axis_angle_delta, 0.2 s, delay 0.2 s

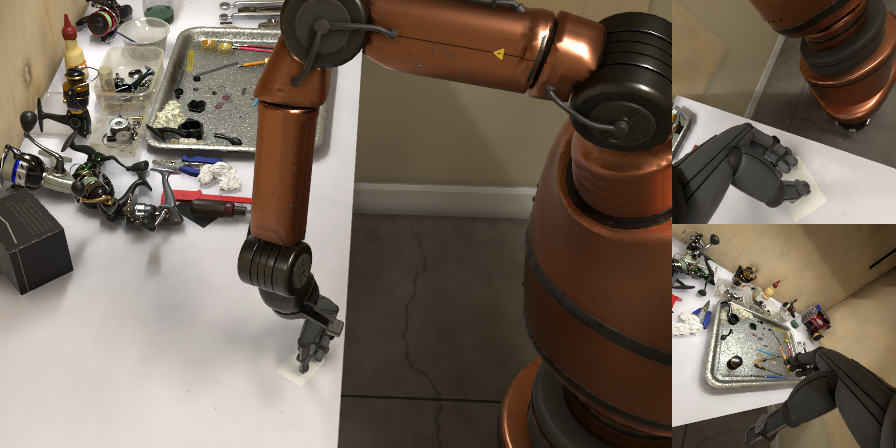R 590 65 223, 0 0 -100, 100 0 0, 81, tips 13 -10 103, 18 89 104, 3 90 105, -11 90 102. L 267 414 10, -11 23 -97, -31 92 25, 17, tips 13 -11 104, 18 -41 103, 4 -42 103, -10 -42 100. Camera -431 1002 1038, 56 -50 -66, -67 -74 0

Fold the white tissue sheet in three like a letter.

right position: 0.0 0.0 0.0
left position: 0.2 0.2 -0.1; rotation: 0.01 0.01 1.00 16.9; gripper: 1.9; thumb: 0.0 0.0 0.0; index: 0.0 -0.1 0.0; middle: 0.0 0.0 0.0
